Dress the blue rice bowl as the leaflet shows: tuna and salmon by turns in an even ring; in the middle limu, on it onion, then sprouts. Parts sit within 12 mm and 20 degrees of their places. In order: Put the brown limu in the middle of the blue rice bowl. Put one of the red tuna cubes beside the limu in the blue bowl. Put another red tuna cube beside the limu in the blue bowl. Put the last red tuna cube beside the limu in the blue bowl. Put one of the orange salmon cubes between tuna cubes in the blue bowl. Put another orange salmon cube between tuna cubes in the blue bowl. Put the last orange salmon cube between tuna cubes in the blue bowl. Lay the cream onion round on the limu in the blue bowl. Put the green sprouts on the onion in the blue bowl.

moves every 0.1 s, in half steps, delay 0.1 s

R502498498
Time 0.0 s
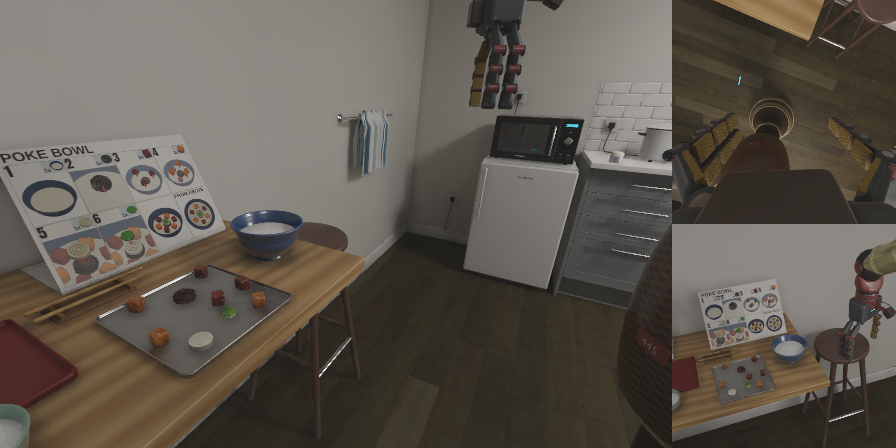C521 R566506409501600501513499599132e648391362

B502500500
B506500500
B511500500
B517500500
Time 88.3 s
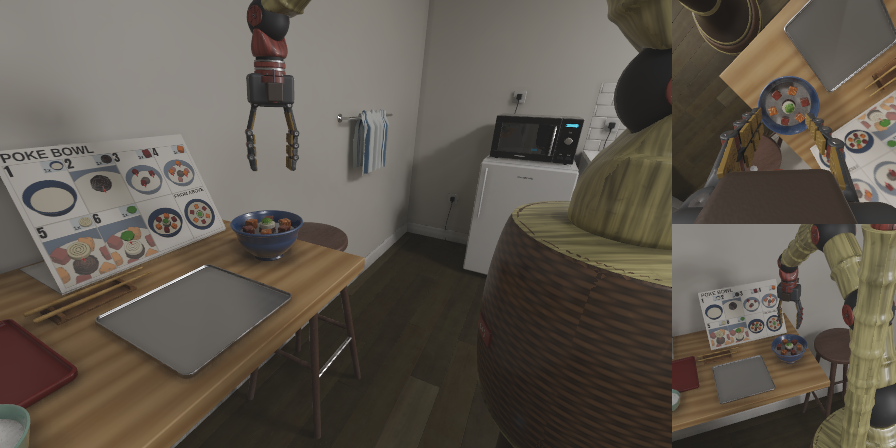C521 R466538441499600500407500463070e545415394

hold
hold
hold
R503496496
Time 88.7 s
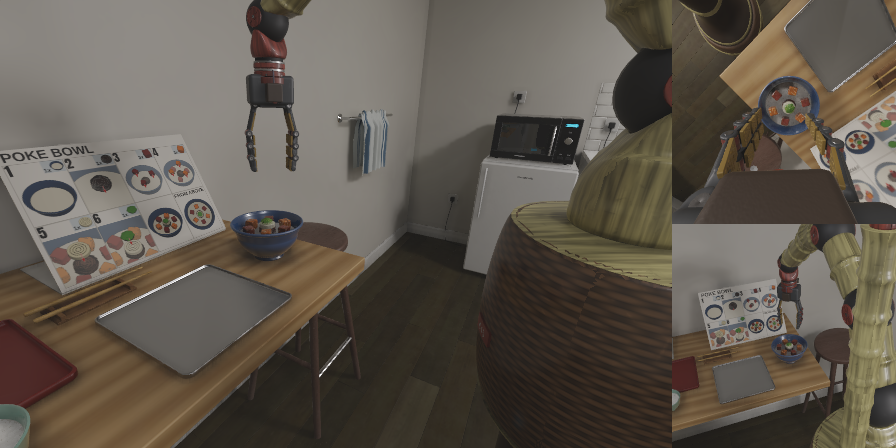C521 R466539441500600500407500462070e545416395

hold
hold
hold
hold
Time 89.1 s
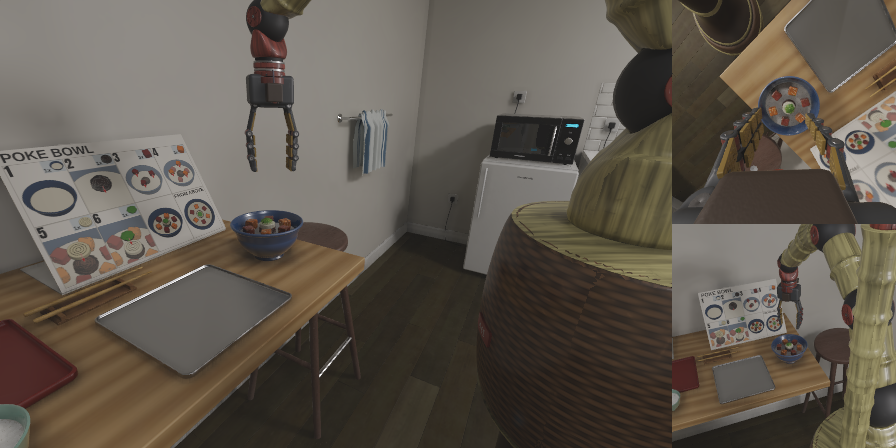C521 R466539441500600500407500462070e545416395

hold
hold
hold
hold
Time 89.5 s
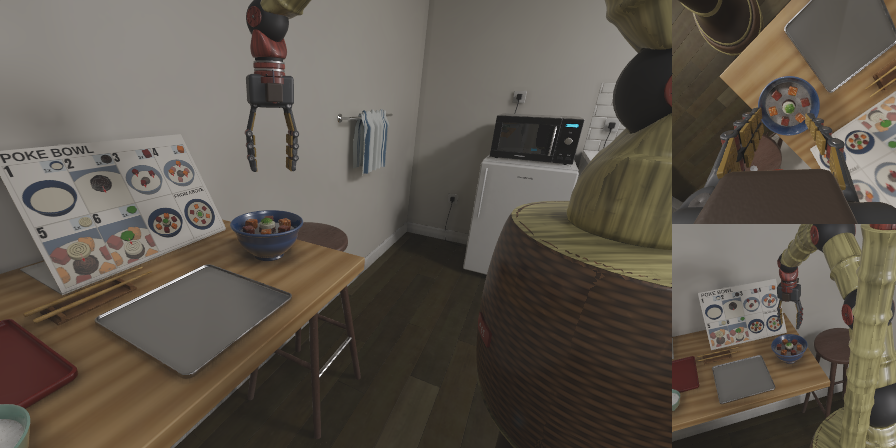C521 R466539441500600500407500462070e545416395

done
